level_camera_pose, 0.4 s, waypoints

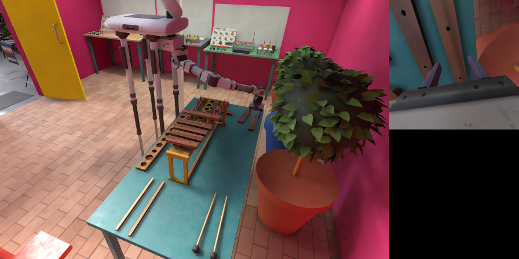R 492 880 1434, -1 100 0, 93 0 -37, 64. Base. Camera 933, 1 58 82, 100 -1 0
R623720608499600500593500463064 B500500500

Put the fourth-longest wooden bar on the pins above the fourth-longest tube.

R624730608500600500593499463064
